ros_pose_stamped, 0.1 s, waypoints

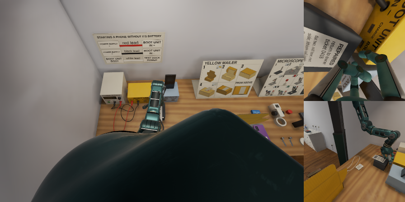R 379 -358 81, 31 -29 -91, 67 -61 42, 32, tips 0 30 106, 19 11 153, -19 11 152. Base. Head -42 62. Camera 78 -43 900, 35 -31 -88, -67 -74 0
pose: {position: {x: 0.3788, y: -0.3576, z: 0.0813}, orientation: {x: 0.894, y: 0.393, z: 0.086, w: 0.198}}
gripper: {position: 0.0323}
thumb: {thumb_x: 0.0000, thumb_y: 0.0299, thumb_z: 0.1062}
index: {index_x: 0.0189, index_y: 0.0109, index_z: 0.1525}
middle: {middle_x: -0.0188, middle_y: 0.0108, middle_z: 0.1524}
base: {forward: 0.0000, left: 0.0000, turn_left: 0.000}
head: {pan: -0.732, tilt: 1.081}

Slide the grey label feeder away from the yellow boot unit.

pose: {position: {x: 0.3794, y: -0.3576, z: 0.0678}, orientation: {x: 0.893, y: 0.392, z: 0.087, w: 0.202}}
gripper: {position: 0.0325}
thumb: {thumb_x: 0.0000, thumb_y: 0.0293, thumb_z: 0.1055}
index: {index_x: 0.0190, index_y: 0.0105, index_z: 0.1526}
middle: {middle_x: -0.0186, middle_y: 0.0109, middle_z: 0.1525}
base: {forward: 0.0003, left: 0.0000, turn_left: 0.000}
head: {pan: -0.729, tilt: 1.081}
